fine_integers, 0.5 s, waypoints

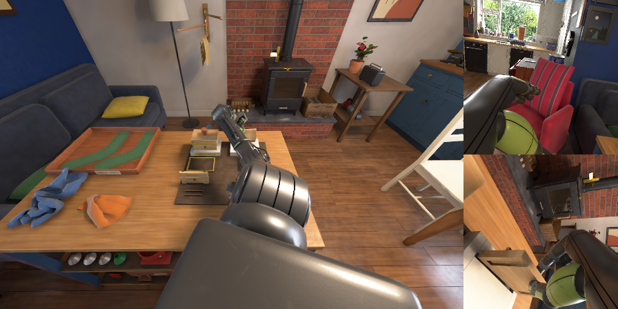R 227 -811 120, -58 -20 -79, 28 -96 4, 1, tips 16 36 124, 16 58 125, 6 45 63, -10 43 56, -22 41 51. L 489 221 338, 71 -42 -56, -67 -64 -37, 96, tips 15 12 123, 21 -106 124, 4 -106 125, -13 -107 122, -28 -104 102. Base. Head -71 43. Camera 48 -81 642, 23 -69 -69, -95 -32 0
22652,-81144,11988,28291,3885,-9562,65,1551,3573,12428,1643,5763,12540,628,4513,6263,-1011,4301,5579,-2159,4136,5116,48911,22050,33773,24099,-13227,14573,9600,1501,1195,12310,2112,-10564,12424,398,-10617,12530,-1256,-10692,12153,-2816,-10436,10223,0,0,0,-12450,7532

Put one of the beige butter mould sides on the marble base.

22969,-81028,11011,28283,3890,-9571,0,1705,4751,12072,1793,4628,12144,625,4511,6249,-1025,4333,5554,-2085,4039,5203,48896,22077,33769,24088,-13217,14590,9600,1500,1195,12310,2112,-10562,12425,398,-10616,12531,-1257,-10692,12153,-2816,-10435,10223,6,48,-7,-12363,7520
